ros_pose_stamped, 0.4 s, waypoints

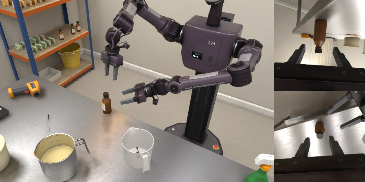R 561 -333 1118, 13 -3 -99, 20 98 -1, 48. L 557 -259 1007, 42 -82 -38, 89 46 0, 72. Camera 1388 319 1804, -69 -41 -60, -52 85 1
right_pose: {position: {x: 0.5607, y: -0.3328, z: 1.1183}, orientation: {x: 0.100, y: 0.993, z: -0.009, w: 0.065}}
right_gripper: {position: 0.0484}
left_pose: {position: {x: 0.5574, y: -0.2591, z: 1.0067}, orientation: {x: 0.430, y: 0.710, z: -0.291, w: 0.475}}
left_gripper: {position: 0.0719}

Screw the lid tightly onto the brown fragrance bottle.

right_pose: {position: {x: 0.5621, y: -0.3326, z: 1.1178}, orientation: {x: 0.099, y: 0.993, z: -0.009, w: 0.064}}
left_pose: {position: {x: 0.5583, y: -0.2581, z: 1.0056}, orientation: {x: 0.430, y: 0.710, z: -0.291, w: 0.475}}
